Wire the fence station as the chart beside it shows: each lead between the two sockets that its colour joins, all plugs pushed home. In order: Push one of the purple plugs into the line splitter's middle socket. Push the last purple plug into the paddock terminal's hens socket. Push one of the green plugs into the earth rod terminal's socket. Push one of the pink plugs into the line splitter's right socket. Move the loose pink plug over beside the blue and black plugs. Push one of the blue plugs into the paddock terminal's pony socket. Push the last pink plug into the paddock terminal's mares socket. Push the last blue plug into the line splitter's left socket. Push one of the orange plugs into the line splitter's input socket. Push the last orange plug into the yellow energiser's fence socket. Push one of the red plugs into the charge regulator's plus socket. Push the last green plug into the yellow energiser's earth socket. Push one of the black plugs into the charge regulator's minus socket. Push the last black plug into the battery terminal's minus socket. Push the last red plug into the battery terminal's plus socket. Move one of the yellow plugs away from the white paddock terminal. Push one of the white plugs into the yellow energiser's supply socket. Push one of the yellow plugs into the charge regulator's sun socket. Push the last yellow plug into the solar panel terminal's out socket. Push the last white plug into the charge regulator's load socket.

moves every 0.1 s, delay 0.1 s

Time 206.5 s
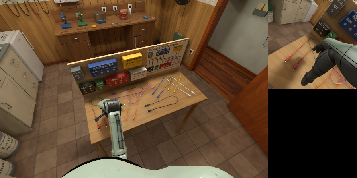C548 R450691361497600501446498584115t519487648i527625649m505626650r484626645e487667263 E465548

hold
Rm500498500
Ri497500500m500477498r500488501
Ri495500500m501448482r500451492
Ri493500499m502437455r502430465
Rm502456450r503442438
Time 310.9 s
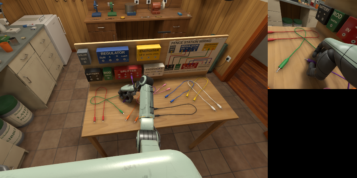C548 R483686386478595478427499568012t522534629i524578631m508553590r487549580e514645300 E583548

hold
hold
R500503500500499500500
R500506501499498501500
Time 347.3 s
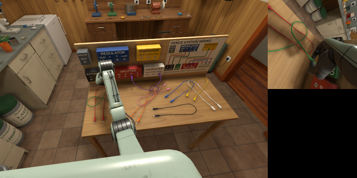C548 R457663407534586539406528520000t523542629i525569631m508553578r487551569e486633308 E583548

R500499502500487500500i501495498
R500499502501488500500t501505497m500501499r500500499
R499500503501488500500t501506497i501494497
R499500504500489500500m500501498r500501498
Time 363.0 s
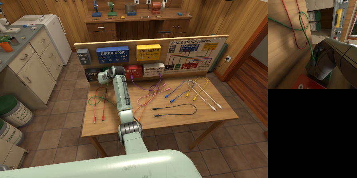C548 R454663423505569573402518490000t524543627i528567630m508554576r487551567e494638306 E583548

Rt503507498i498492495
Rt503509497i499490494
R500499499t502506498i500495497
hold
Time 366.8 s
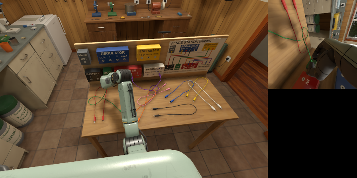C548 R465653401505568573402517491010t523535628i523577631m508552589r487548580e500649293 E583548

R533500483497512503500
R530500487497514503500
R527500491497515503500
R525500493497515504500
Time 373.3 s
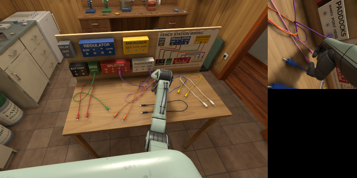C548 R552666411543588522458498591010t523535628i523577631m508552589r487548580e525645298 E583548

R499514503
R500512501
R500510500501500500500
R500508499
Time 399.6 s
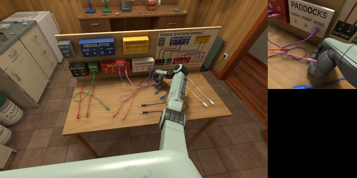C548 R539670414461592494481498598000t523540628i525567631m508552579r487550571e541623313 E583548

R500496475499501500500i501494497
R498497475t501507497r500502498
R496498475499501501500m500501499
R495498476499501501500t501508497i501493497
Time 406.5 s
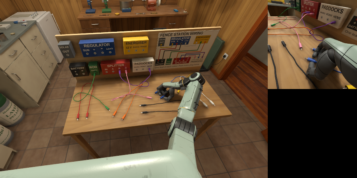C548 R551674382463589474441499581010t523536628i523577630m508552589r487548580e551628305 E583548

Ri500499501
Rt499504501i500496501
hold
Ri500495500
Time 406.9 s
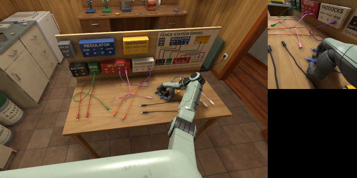C548 R551674382463589474441499581007t523537628i524575631m508552589r487548580e551628305 E583548

Rt499502500i501495500
Rt499502500i501495500
Ri501495500
Rt499503500i500495500
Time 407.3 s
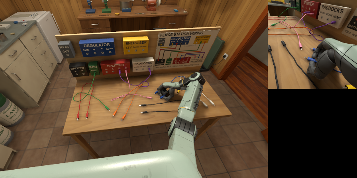C548 R551674382463589474441499581002t523540628i525569631m508552589r487548580e551628304 E583548

Rt499499500i499500500
Rt499501499i500499499m500500499r500500498
Rt500503499i501497498m500499496r500500496
Rt500505499i501496498
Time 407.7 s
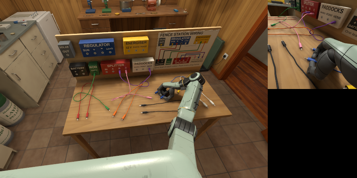C548 R551674382463589474441499581001t523540628i525568630m508552589r487549579e551628304 E583548

R500500500t500506498i501495498m500500496r500500496
R500497500m500500496r500500497
R500494500i501495498m500500496r500500497
R500491500t500503500i500497499m500500496r500500497
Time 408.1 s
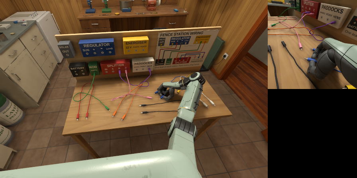C548 R551673382463589474441499581000t523541627i525567630m508552583r487549574e551629304 E583548

R500489500t500502500m500500496r500501497
R500489500m500501497r500501497
R500493500r500501498
Rm500501500r500501499
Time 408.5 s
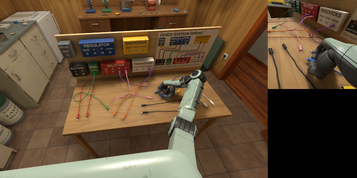C548 R551669382463589474441499581000t523541628i525567630m508552578r487550570e551628304 E583548

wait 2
R500498500500501500500
R499496501500503500500
R499493503501505499500
R498489505501507499500
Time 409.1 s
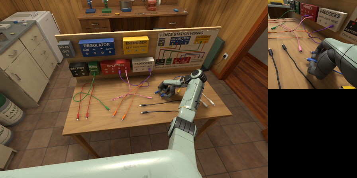C548 R550668382462589474443499582000t523540628i525567630m508553579r487550570e551629304 E583548

R496486506501510499500
R495485507501512499500
R495484508501513500500t501504499
R494485508500514500500t501504498i501496498m500501499
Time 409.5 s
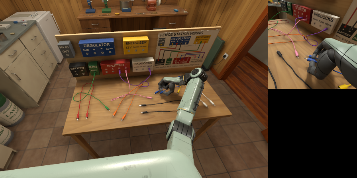C548 R549662386461590482455499589000t523540628i525567630m508553579r487550570e549632302 E583548

R493487508500514499500t501505498m500501498r500501499
R492490508500514499500t501505498i501495498
R492491508500514500500t501506497i501494497r500501498
R493491508500514500500t501507497m500500499
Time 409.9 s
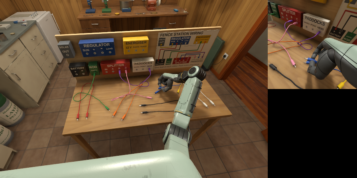C548 R545656390459591490476499597000t523541628i525567630m508554577r487551569e545637300 E583548

R492492508499514500500i501494497
R491492509499513499500i501493497
R490493508499513499500t501507497
R490493507499514500500
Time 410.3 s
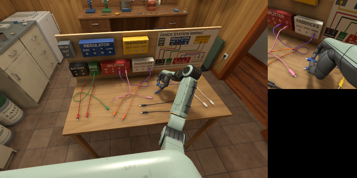C548 R542653395458591498497500600000t523541628i525567630m508554576r487552567e541639299 E583548

R490493507499514500500
R489493507499514500500
R488494507499514500500
R488495507499513500500
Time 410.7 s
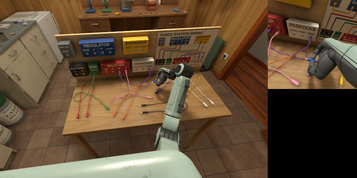C548 R537650399458591506518502598000t523541628i525566631m508554576r487552567e535641299 E583548

R489495507499513500500
R488496507499514500500
R487497507498514500500
R487497507498513500500
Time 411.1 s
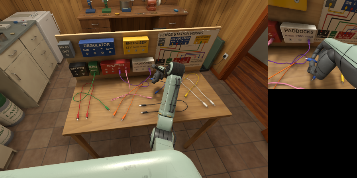C548 R532648403460591513539504592000t523541628i525566631m508554576r487552567e529643299 E583548

R488497506499512500500
R489498505499511500500
R491499504499510501500
R493499504499507501500t501505498i501495498
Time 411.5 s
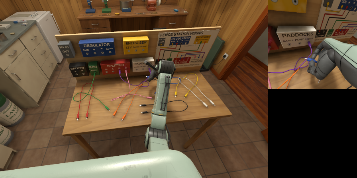C548 R527647406462591518555506583000t523541628i525566631m508554576r487552567e524642301 E583548

R496500503499504500500t501503499i501497499
R497500501499503499500m500500501r500500501
R499500500m500500502r500499502
hold
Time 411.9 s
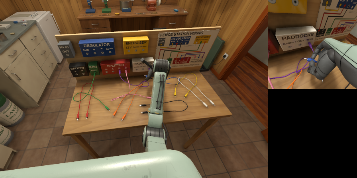C548 R524646408463591520562508578000t523541628i525567631m508554576r487552568e521642302 E583548

hold
R500500500501501500500
R499500500501502500500
R498499500502504499500
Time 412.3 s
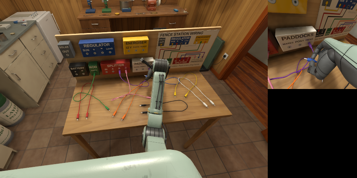C548 R525646408464591521563507578000t523541628i525567631m508554578r487551569e521642302 E583548

R498499501503506498500
R497500501503508497500
R497500502504509496500
R497500502504510496500
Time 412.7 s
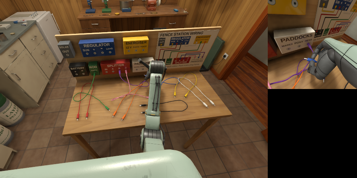C548 R524646409468591527569503572000t523541628i525567631m508554578r487551569e518644300 E583548

R497500502504511496500t501504498i500496497
R496499502504511495500t501503499i500497498
R496500502504511495500t501504499i500496498
R496500503504511496500
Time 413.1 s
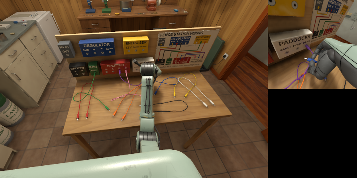C548 R523646411479591537580494560000t523541628i525567631m508554578r487551569e513646299 E583548

R496501504504511496500t501503499i501497498
R496500504503511495500
R496500504503511495500t501503499i501496498
R496500504503512495500
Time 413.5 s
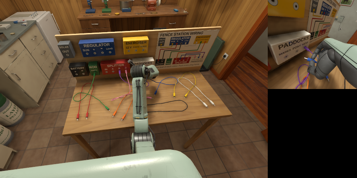C548 R523647413492589544588486545000t524541629i525567631m508554578r487551569e508646298 E583548

R496500504503512495500
R495500504503511496500
R495500503502511496500
R496501503501512495500
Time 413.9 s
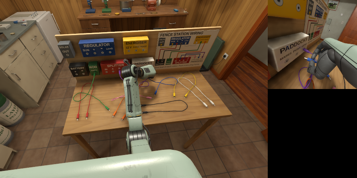C548 R522647416506587549593478528000t524541629i525567631m508554578r487551569e502644300 E583548

R496502503501512495500m500499501
R496501503501511496500
R496501504501510496500r500500501
R497501504501510496500
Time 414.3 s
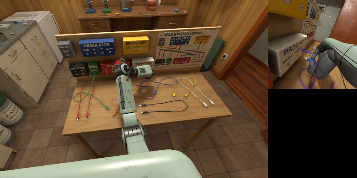C548 R521647418521585548595471511000t524541629i525567631m508553579r487551569e497640304 E583548

R497501505501509497500
R497500507500506498500
R498501509500504498500
R498500510500502499500
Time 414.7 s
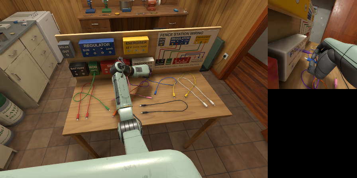C548 R521648420531584545594466498000t524541629i525567631m508553579r487551570e494634308 E583548

R498500508
R499499505
R500499503
hold
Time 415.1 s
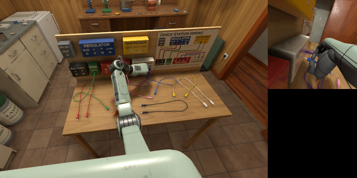C548 R520648424532583545594465497000t524541629i525567631m508553579r487551570e493630312 E583548

hold
hold
R500500500498498500500
R500499500496497500500
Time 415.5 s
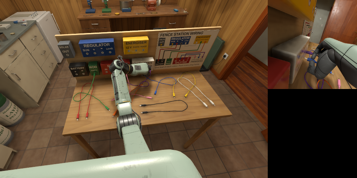C548 R520648424532584544594465497000t524541629i525567631m508553579r487551570e493630312 E583548

R500499500495497499500
R500499501496497499500
hold
R501499501
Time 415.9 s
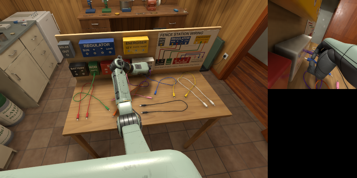C548 R520648424531586541593465504000t524541629i525567631m508553579r487551570e493630313 E583548

R500499502
R500500502
R500500502
R500499502
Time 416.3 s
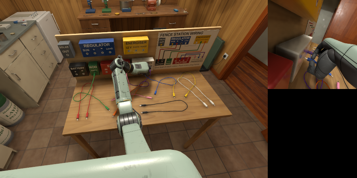C548 R520648425531586541593465504000t524541629i525567631m508553579r487551570e493629313 E583548

R499499502
R499499502
R499499503
R500500503i500495497m500500499r500500499
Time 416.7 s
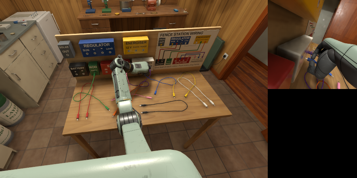C548 R520647426531586541594465504000t524541629i525567631m508553579r487551570e493628314 E583548

Rt501504498i501495497m500501498
Rt501505498i501494497r500501498
Rt501506497i501493496
Rt501507497m500500499
Rt501506498i501494497
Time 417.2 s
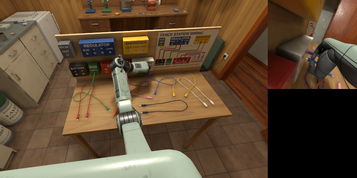C548 R520648426531586541594465504000t523541629i525567631m508554577r487552568e493627314 E583548

Rt500502499i500498499
Rt500499500i500501500m500500501
hold
Rt500498500i500501500
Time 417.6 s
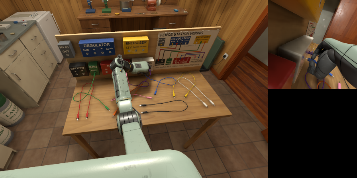C548 R520647426531586541594465504001t523541629i524567631m508554577r487552568e493627314 E583548

Ri500501500
Rt500496500i499503500
Rt500494501i499508500m500499503r500498504
Rt500495500i499508499m500499507r500499506
Rt499498500m500499509r500499506
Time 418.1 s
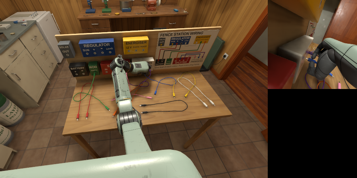C548 R520648426531586541594465504007t523536629i524572631m508553578r487551569e493627314 E583548

Rt500501500m500500507r500499506
Rm500500505r500498505
Rt500501500r500499504
R500501499501498500500
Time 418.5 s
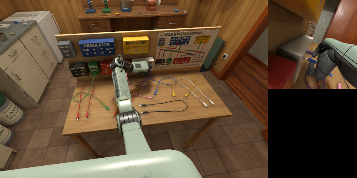C548 R520648426531586541594465504010t523535629i523577630m508552588r487549577e493627314 E583548

R500503499503497501500
R501504499504497501500
R501504499504497500500
R500503499502498500500
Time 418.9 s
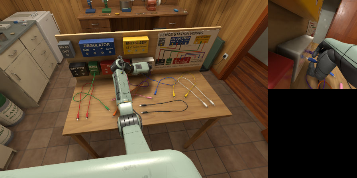C548 R520648426529585545594465506010t523535629i523577630m508552589r487549579e494631312 E583548

R500501500501499500500
hold
hold
Rt499501500i500498500
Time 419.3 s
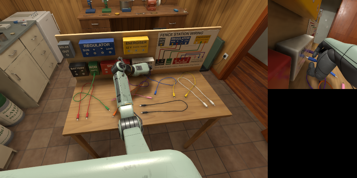C548 R520649426528584547593465507010t523536629i523577630m508552589r487549579e495633310 E583548

R500499499t500504500i501495500
Rt500504500
Ri500495500
Rt500502500i500495500
Ri501495500
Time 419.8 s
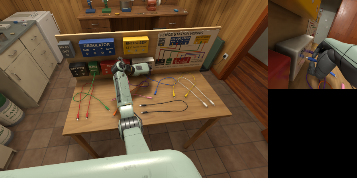C548 R520649426528584547593465507004t522539629i524572630m508552589r487549579e495633310 E583548

Rt500503500i500501500
Rt500501499i500498499
Rt500507496i501492496m500500498r500500498
Rt502512493i503486492m500500496r500500496
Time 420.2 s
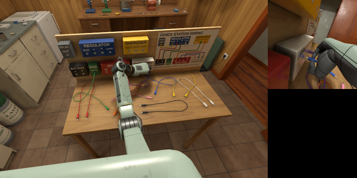C548 R520649426528584547593465507001t522541629i524570631m508552589r487549579e495633310 E583548

Rt502514492i503485491
R500499500t502515493i503485492m500500496r500500497
Rm500500496r500500497
Rm500500496r500500497
